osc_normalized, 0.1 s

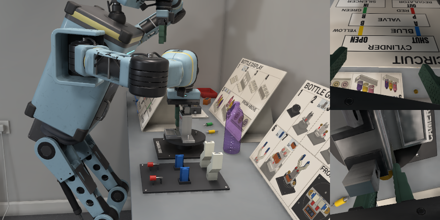R 384 -185 75, 0 0 -100, -99 -16 0, 22. L 280 106 345, 0 0 -100, 0 100 0, 110. Base. Camera 401 -1239 425, -7 96 -28, 100 8 3

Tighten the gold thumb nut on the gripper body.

[0.000, 0.000, 0.000, 0.000, 0.000, 0.000, 0.99, 0.025, 0.022, -0.016, 0.000, 0.000, 0.007, -1.00, 0.000, 0.000, 0.000]
